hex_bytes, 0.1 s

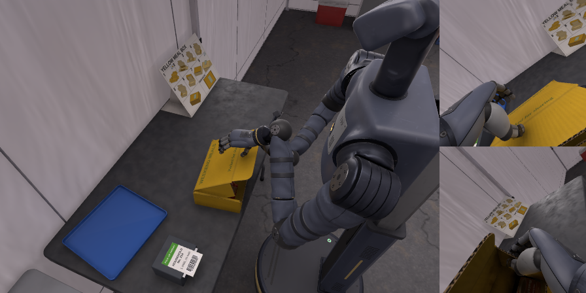R 70 861 841, -99 9 8, 8 2 100, 0, tips 13 37 125, 21 51 125, 3 52 125, -13 53 121, -27 50 109. L 30 775 696, -27 96 9, 91 28 -30, 58, tips 15 -10 124, 21 -83 125, 4 -83 125, -13 -84 121, -27 -86 109. Base. Camera 1759, -2 73 68, 100 3 0

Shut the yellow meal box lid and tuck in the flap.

800800800800800800FFF8108017FD80080080080780F8058008008007F27FA8027FF7BF7B38007E57AF19080081F801800800800800800800800800800800800800800800800
